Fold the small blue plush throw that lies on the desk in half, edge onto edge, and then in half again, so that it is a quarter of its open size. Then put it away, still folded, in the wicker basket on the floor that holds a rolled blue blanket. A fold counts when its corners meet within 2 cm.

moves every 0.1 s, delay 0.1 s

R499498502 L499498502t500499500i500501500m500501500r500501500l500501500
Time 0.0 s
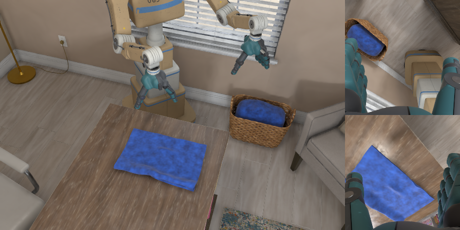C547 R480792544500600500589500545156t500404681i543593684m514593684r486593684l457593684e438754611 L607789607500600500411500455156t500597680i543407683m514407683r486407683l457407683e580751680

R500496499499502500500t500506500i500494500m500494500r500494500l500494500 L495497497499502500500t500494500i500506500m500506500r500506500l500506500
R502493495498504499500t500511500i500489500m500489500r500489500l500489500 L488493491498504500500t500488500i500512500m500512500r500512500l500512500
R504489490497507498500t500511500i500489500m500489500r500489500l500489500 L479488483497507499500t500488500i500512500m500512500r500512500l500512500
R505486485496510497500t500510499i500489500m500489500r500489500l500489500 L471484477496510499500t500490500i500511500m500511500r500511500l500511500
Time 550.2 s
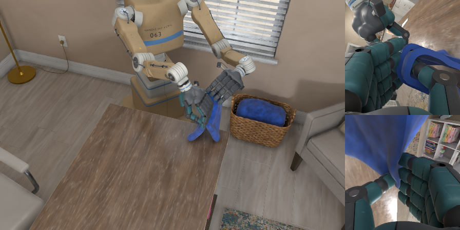C547 R542794512551579466578441479002t500473678i543501683m514502683r486502683l457501683e463773598 L556787546431517430481589540002t500519680i543492684m514492684r486492684l457492684e577802668

R499499501
hold
hold
R498499501499500500500
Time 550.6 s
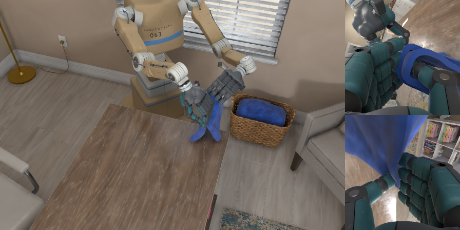C547 R542794512551579466578441479002t500473678i543502683m514502683r486502683l457501683e463772598 L556787546431517430481590540002t500519680i543492684m514492684r486492684l457492684e577801668

hold
hold
hold
hold
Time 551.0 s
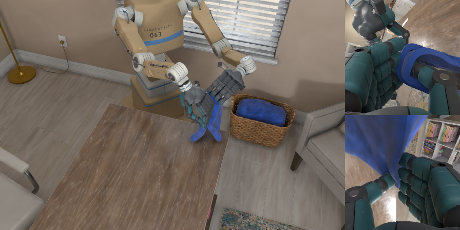C547 R542794512551579466578441479002t500473678i543502683m514502683r486502683l457501683e463773598 L556787546431517430481590540002t500519680i543492684m514492684r486492684l457492684e577802668

hold
hold
hold
hold
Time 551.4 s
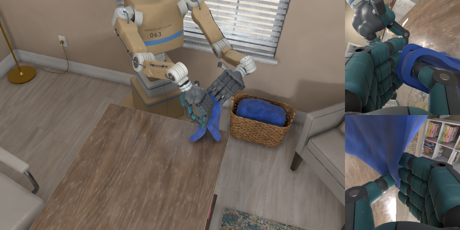C547 R542794512551579466578441479002t500473678i543502683m514502683r486502683l457501683e463773598 L556787546431517430481590540002t500519680i543492684m514492684r486492684l457492684e577802668

hold
hold
hold
hold
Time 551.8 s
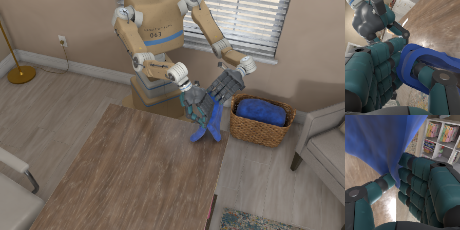C547 R542794512551579466578441479002t500473678i543502683m514502683r486502683l457501683e463773598 L556787546431517430481590540002t500519680i543492684m514492684r486492684l457492684e577802668

hold
hold
hold
hold
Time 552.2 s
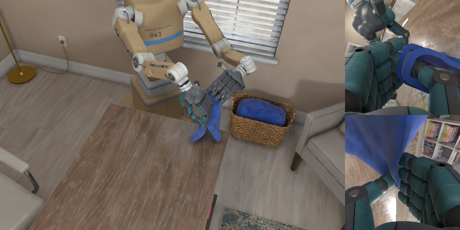C547 R542794512551579466578441479002t500473678i543502683m514502683r486502683l457501683e463773598 L556787546431517430481590540002t500519680i543492684m514492684r486492684l457492684e577802668

hold
hold
hold
hold
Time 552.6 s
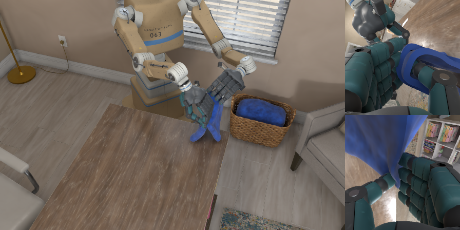C547 R542794512551579466578441479002t500473678i543502683m514502683r486502683l457501683e463773598 L556787546431517430481590540002t500519680i543492684m514492684r486492684l457492684e577802668

hold
hold
hold
R498500502
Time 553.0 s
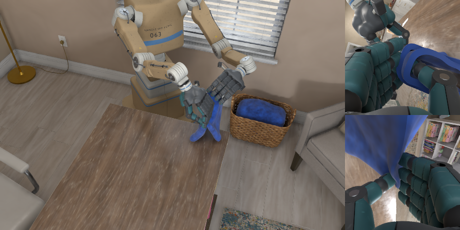C547 R542794512551579466578441479002t500473678i543502683m514502683r486502683l457501683e463773598 L556787546431517430481590540002t500519680i543492684m514492684r486492684l457492684e577802668

hold
hold
hold
hold
